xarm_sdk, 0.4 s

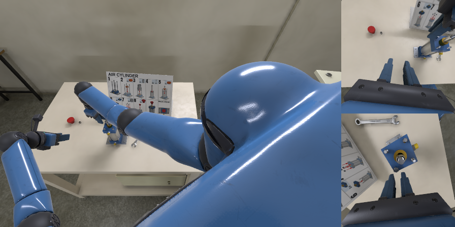R 705 -180 169, -1 0 -100, -42 91 0, 18. L 722 9 207, 31 -48 -82, -84 -54 0, 30. Base. Head -48 52. Camera 80 -56 877, 41 -46 -79, -74 -67 0
right.set_servo_cartesian([704.8, -179.5, 169.3, 179.8, -0.2, -155.3])
right.set_gripper_position(165)
left.set_servo_cartesian([722.2, 9.3, 207.3, 179.8, -34.9, -57.0])
left.set_gripper_position(275)
base.move(0.0, 0.0, 0.0)
head.move(-48.1, 52.0)

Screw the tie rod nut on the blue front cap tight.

right.set_servo_cartesian([686.8, -172.7, 168.8, 179.8, -0.2, -104.1])
left.set_servo_cartesian([722.5, 9.2, 207.2, 179.8, -34.9, -57.0])
base.move(0.1, 0.1, 0.0)
head.move(-48.0, 52.0)
